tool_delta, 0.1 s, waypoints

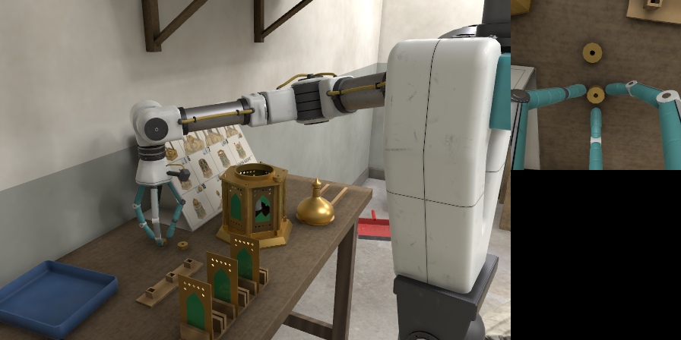R -234 488 893, 0 100 0, -79 0 -61, 31, tips 0 -22 199, 19 11 200, -19 11 199. Base. Camera 511, 0 33 94, 100 1 0

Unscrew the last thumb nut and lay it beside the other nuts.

R506491431500500500499t500501500i499499500m500500500 B500499500
